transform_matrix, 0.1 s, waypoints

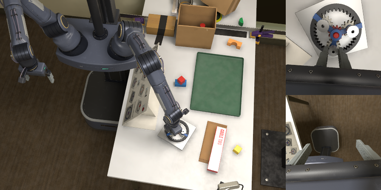R 409 -177 439, 0 0 -100, 0 -100 0, 110. L 459 464 68, 0 0 -100, 77 63 0, 23. Base. Camera 1100 454 1792, -44 -9 -90, -13 99 -4
right matrix: 1.000 0.000 -0.002 0.409 0.000 -1.000 0.000 -0.177 -0.002 0.000 -1.000 0.439; gripper: 0.110
left matrix: -0.634 0.774 0.002 0.459 0.774 0.634 0.000 0.464 -0.001 0.002 -1.000 0.068; gripper: 0.023
base: 0.000 0.000 0.000

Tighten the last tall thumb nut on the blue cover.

right matrix: 1.000 0.000 -0.001 0.408 0.000 -1.000 0.000 -0.176 -0.001 0.000 -1.000 0.439
left matrix: -0.010 1.000 0.001 0.458 1.000 0.010 0.000 0.464 0.000 0.001 -1.000 0.068; gripper: 0.000
